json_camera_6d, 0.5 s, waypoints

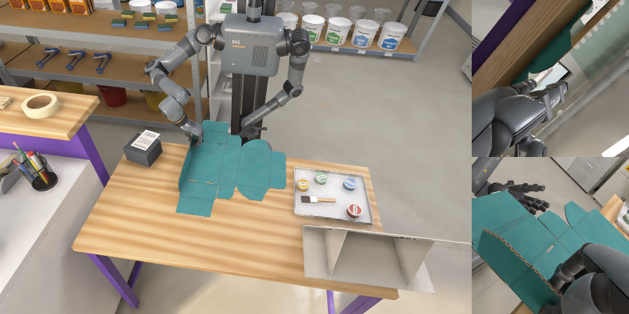R -195 -71 1291, -17 68 72, 98 7 17, 0, tips 17 40 122, 24 56 123, 6 53 123, -13 48 118. L 61 -194 1470, -12 -66 -74, 20 -75 63, 47, tips 71 -87 86, 34 -146 92, 6 -155 100, -22 -148 93. Base. Camera 1752, 3 -68 -73
{"right": {"position": [-0.195, -0.071, 1.291], "rotation": [-0.067, -0.734, 0.676, 0.984, 0.065, 0.169], "gripper": 0.000, "thumb": [0.017, 0.040, 0.122], "index": [0.024, 0.056, 0.123], "middle": [0.006, 0.053, 0.123], "ring": [-0.013, 0.048, 0.118]}, "left": {"position": [0.061, -0.194, 1.470], "rotation": [0.972, 0.073, -0.225, 0.203, -0.746, 0.634], "gripper": 0.047, "thumb": [0.071, -0.087, 0.086], "index": [0.034, -0.146, 0.092], "middle": [0.006, -0.155, 0.100], "ring": [-0.022, -0.148, 0.093]}, "base": [0.000, 0.000, 0.000]}

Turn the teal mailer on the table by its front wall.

{"right": {"position": [-0.191, -0.067, 1.292], "rotation": [-0.032, -0.735, 0.677, 0.985, 0.090, 0.145], "gripper": 0.005, "thumb": [0.017, 0.037, 0.122], "index": [0.024, 0.060, 0.124], "middle": [0.006, 0.056, 0.123], "ring": [-0.013, 0.052, 0.119]}, "left": {"position": [0.054, -0.158, 1.439], "rotation": [0.977, 0.119, -0.178, 0.206, -0.742, 0.638], "gripper": 0.047, "thumb": [0.071, -0.087, 0.086], "index": [0.034, -0.146, 0.092], "middle": [0.006, -0.157, 0.097], "ring": [-0.022, -0.148, 0.093]}, "base": [0.000, 0.000, 0.000]}
